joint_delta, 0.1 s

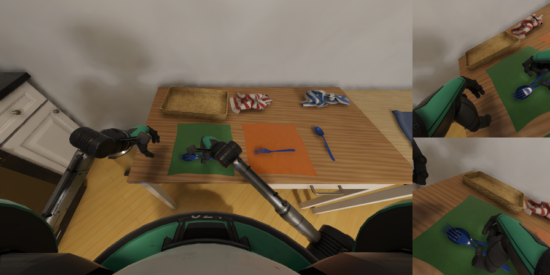R joints 5 18 -41 117 1 -67 50, 383 19 849, -2 31 -95, 100 7 0, 16, tips 17 25 106, 17 69 108, 6 43 74, -9 40 66, -21 39 60. L joints -14 32 -2 140 25 -79 29, 364 198 935, -1 -17 -98, -100 1 0, 47, tips 15 -16 124, 23 -78 125, 6 -78 125, -10 -40 66, -21 -39 59. Torso joints 330. Base. Head 0 52. Camera 95 0 1377, 58 0 -82, 0 -100 0

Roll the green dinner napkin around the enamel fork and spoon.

R503508511537515466494501t500500500i500500500m500500500r500500500l500500500 L500500500500500500500499t500500500i500500500m500500500r500500500l500500499 B500500500 E500500
